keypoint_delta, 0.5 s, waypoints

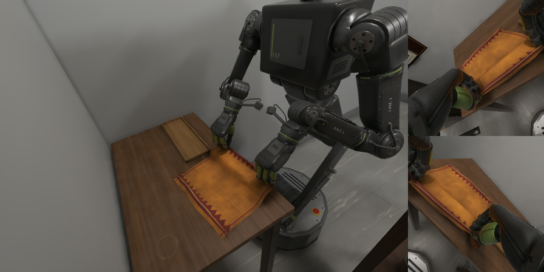R 20 496 579, 1 100 0, -75 1 -67, 0, tips 14 39 124, 22 50 125, 4 51 125, -13 51 122, -27 52 109. L 134 496 416, 0 100 1, 89 0 46, 0, tips 16 -42 122, 21 -56 125, 4 -55 124, -13 -54 122, -28 -55 109. Base. Camera 549, -8 60 80, 99 14 0

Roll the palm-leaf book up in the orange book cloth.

R510502505517499516481499484t501487499i499516500m501516500r500515500l500516500 L510502504521499511480500489t499514502i500490501m500490502r500488500l500487500
